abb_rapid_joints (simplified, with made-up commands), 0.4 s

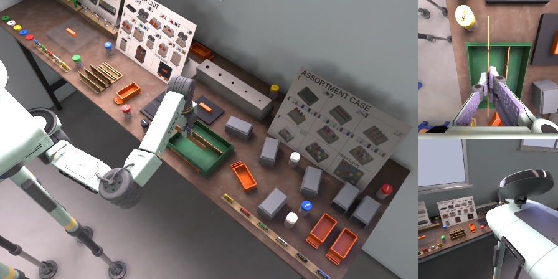R joints 89 101 -76 107 -75 100 -70, 610 -257 105, 0 0 -100, 100 1 0, 2. Torso joints 586. Base. Camera 127 -807 1143, 41 37 -83, 67 -74 0
MoveAbsJ [88.8,101.0,-76.2,107.0,-75.1,99.6,-69.6], v10, fine, tool0;
g_MoveTo 1.8;
Set_torso [585.6];
Set_base [0.0,0.0,0.0];

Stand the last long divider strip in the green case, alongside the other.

MoveAbsJ [89.1,100.7,-76.7,107.1,-75.8,99.2,-69.9], v20, fine, tool0;
g_MoveTo 0.0;
